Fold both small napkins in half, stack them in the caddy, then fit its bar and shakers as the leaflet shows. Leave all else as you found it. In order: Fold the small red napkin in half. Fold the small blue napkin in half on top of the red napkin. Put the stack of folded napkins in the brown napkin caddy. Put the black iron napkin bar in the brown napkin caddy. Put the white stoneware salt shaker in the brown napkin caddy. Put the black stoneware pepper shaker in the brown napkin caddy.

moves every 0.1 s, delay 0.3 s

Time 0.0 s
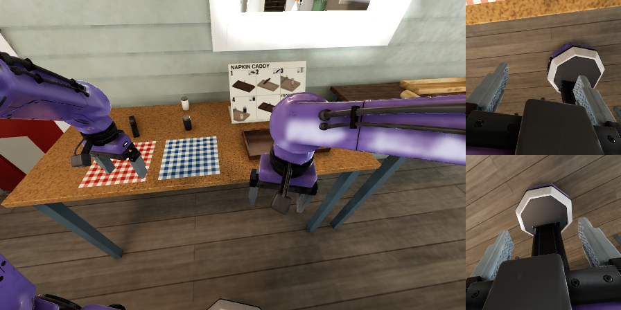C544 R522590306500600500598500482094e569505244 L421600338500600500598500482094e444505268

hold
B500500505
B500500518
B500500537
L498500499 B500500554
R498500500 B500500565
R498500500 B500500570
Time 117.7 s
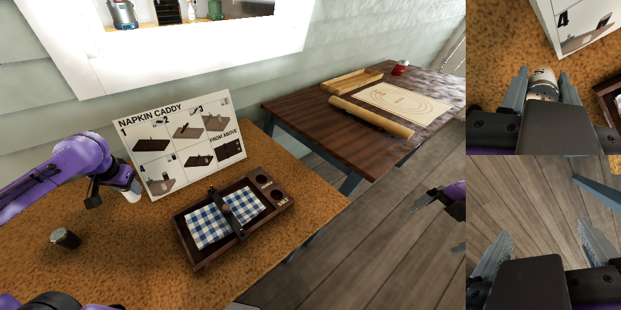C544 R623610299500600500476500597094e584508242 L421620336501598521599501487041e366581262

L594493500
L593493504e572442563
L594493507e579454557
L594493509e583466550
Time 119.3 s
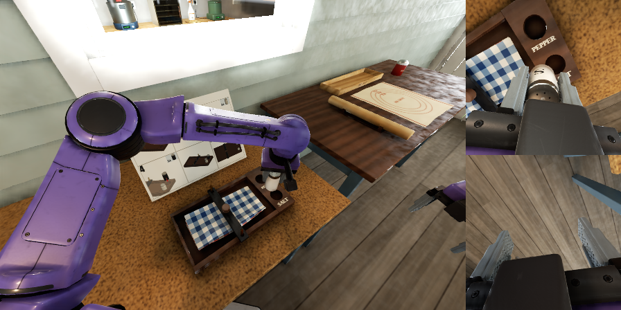C544 R623610299500600500476500597094e584508242 L533614342501598520599502487041e452542313

hold
hold
L500500500
L499501500
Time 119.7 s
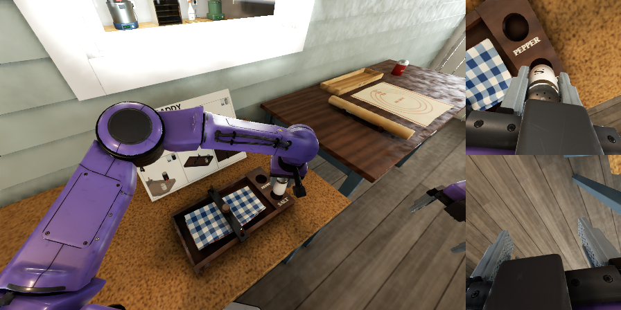C544 R623610299500600500476500597094e584508242 L538621343502598521599500487041e457546313

L499508500
L498516500
L498520501e500510504
L498519501e500510504
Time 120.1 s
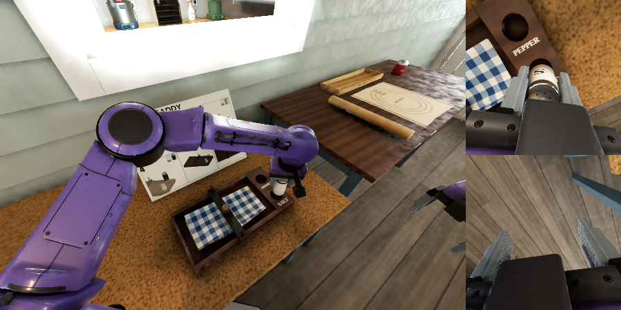C544 R623610299500600500476500597094e584508242 L538621343502598521599500487041e457546313

L499516501e500510504
L499515500
L499515500
L499515500
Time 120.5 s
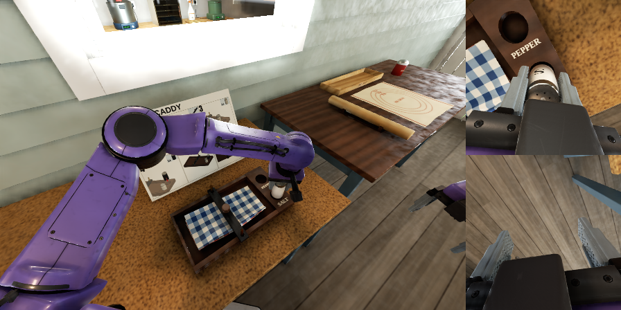C544 R623610299499600500476500597094e584508242 L537627343502598521599500487041e457548314

L499511499
hold
hold
hold
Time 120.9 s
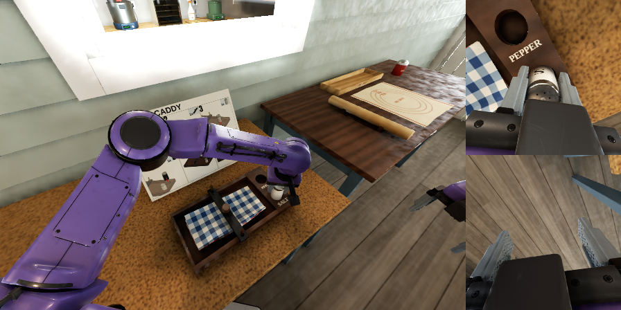C544 R623610299500600500476500597094e584508242 L537631343502598521599500487041e458551315

L500502500499500500517
hold
hold
hold
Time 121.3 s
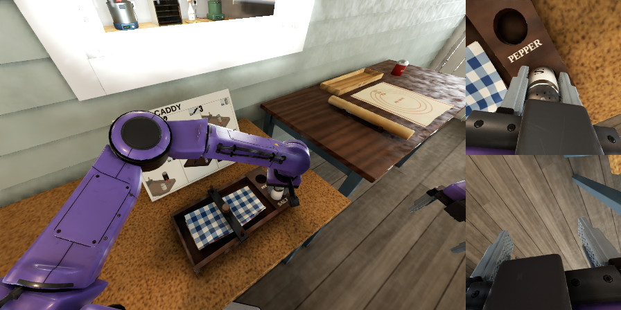C544 R623610299500600500476500597094e584508242 L537632343502598521599500487042e458551315

L500498499
L499488499
L499474499
L498452500e492479494
L494436499500500500514e486472491
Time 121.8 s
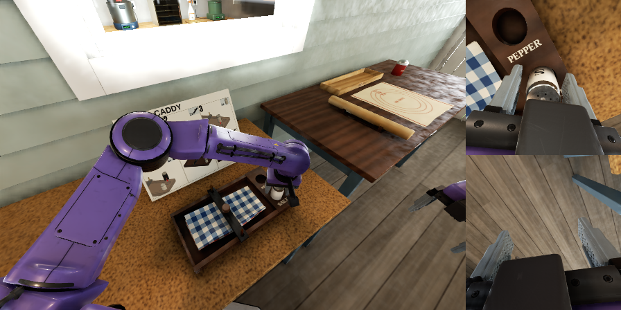C544 R623610299500600500476500597094e584508242 L537632343502598520599500487058e458551315

L477434495e470468492
L457443490499500500500e453467492
L435463485497500501500e434473493
L421481482e423481491
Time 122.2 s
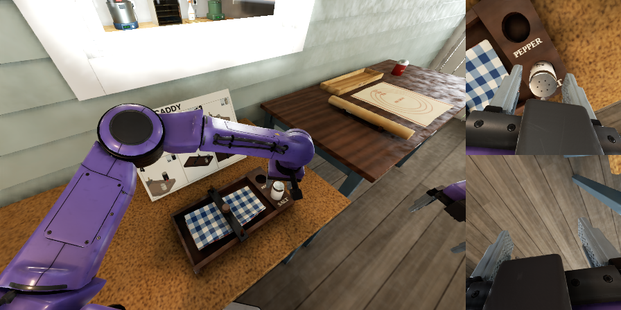C544 R623610299500600500476500597094e584508242 L537621343503598521599500487063e456546313

L414495478496500501500e417490488
L412501476496500501500e415497484
L411503475495500501500e415503478
L411503475e415510471
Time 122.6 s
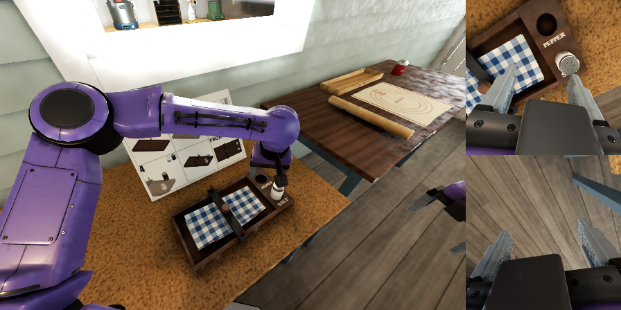C544 R623610299499600500476500597094e584508242 L521607340503598520599500487072e438537311

L411504475496500502500e417517465
L412504474496500502500e419525458
L411504474495500502500e421535451
L411504475495499501500e424546444
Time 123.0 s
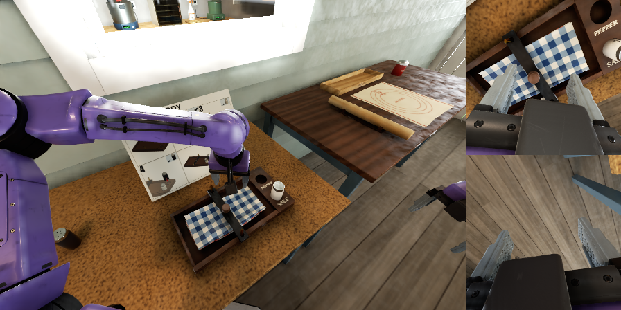C544 R623610299499600500476500597094e584508242 L493607333503599516599499486072e411537306

L410505475495499501500e430558437
L411506476e439572432
L411505476496500502500
L412504476496501502500
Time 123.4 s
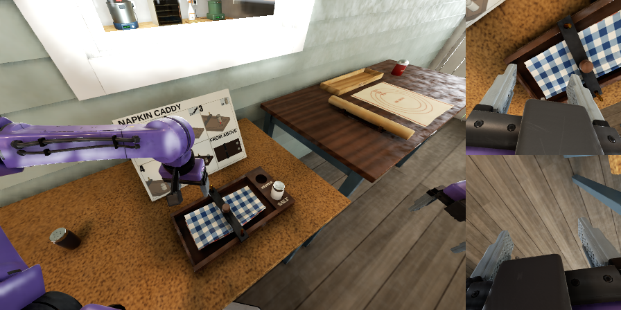C544 R623610299499600500476500597094e584508242 L466607326502599513599500487072e385546291

L413504475495501502500e484593433
L413506475e497578431
L411508477496500502500e503551428
L408508478496499503500e505527427
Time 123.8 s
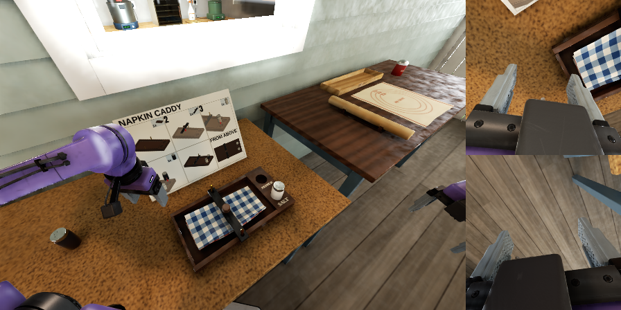C544 R623610299499600500476500597094e584508242 L438608319502600509599499487072e368571270

L408506478495499503500e506506432
L409505477495499503500e507494440
L416510478e509492448
L426518479496500502500e510496458
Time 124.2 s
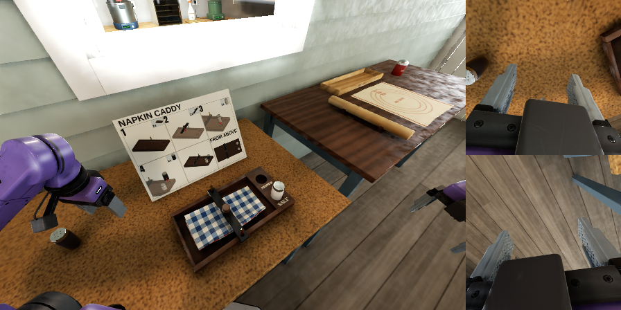C544 R623610299499600500476500597094e584508242 L411610313503600506599498486072e367593248

L448527485e510503469
L471531490e508505480
L488525496
hold
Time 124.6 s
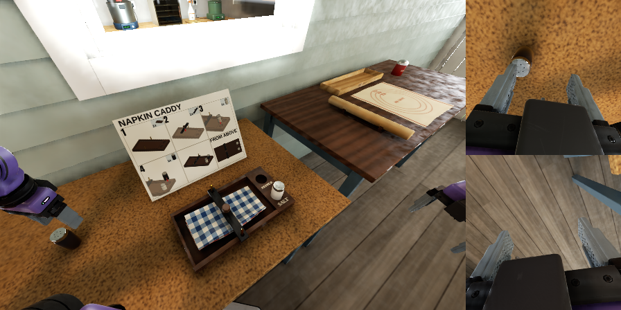C544 R623610299499600500476500597094e584508242 L385613307501600502599499487072e369592230

hold
hold
hold
L500508499
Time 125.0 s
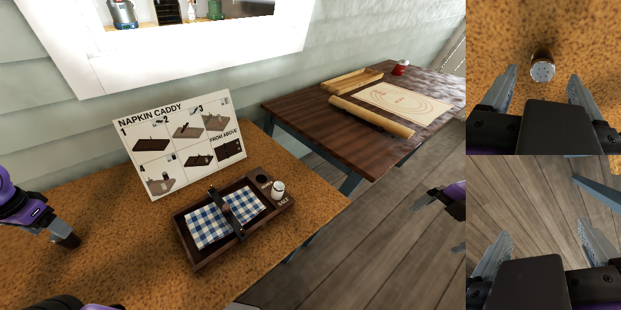C544 R623610299500600500476500597094e584508241 L377621304500600500599500486072e371594225

L500516499
L500525499
L500531500
L499531500e508514494
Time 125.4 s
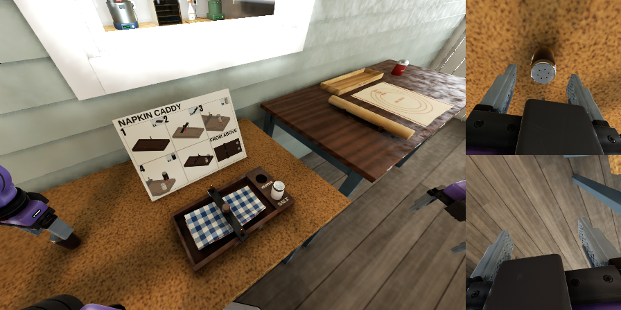C544 R623610299500600500476500597094e584508242 L377622304500600500599500487072e371594225

L499527501e506510495
L500518500
hold
hold
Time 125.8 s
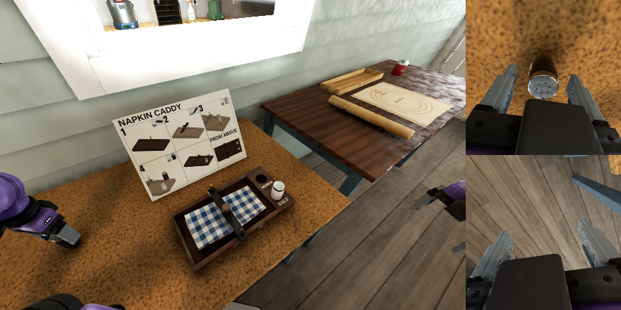C544 R623610299500600500476500597094e584508241 L377631304500600500599500487072e374599224

hold
hold
L500500500500500500460
L500500500500500500460
L500500500500500500460
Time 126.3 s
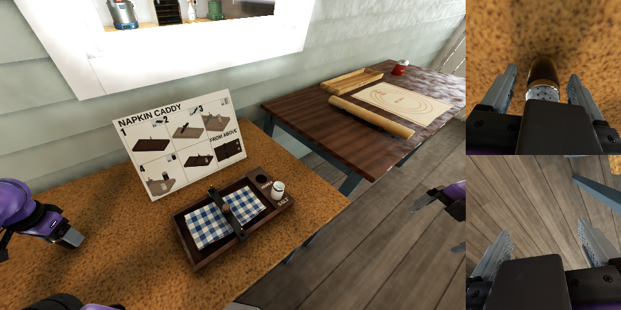C544 R623610299500600500476500597094e584508242 L377634304500600500599500487072e375600223

L499500500500500500460
hold
hold
L500493500
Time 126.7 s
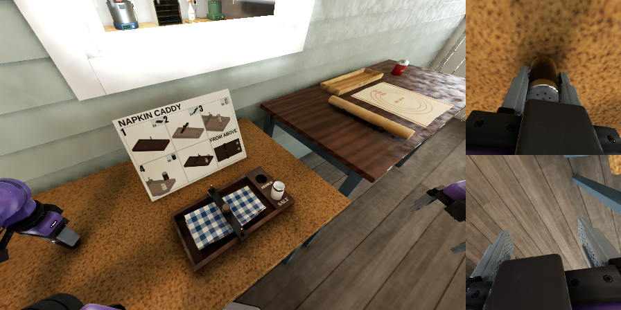C544 R623610299500600500476500597094e584508242 L377634304500600500599500487040e375600223

L501481500
L515471505
L537468513
L560471522e479468534
L576477528e478468549
L583481531e480469563
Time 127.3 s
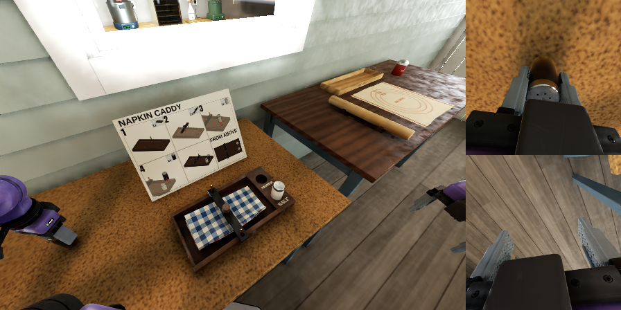C544 R623610299500600500476500597094e584508242 L378630304500600500599500487040e374598223

L586483531
L588482531
L589481531
L590481532
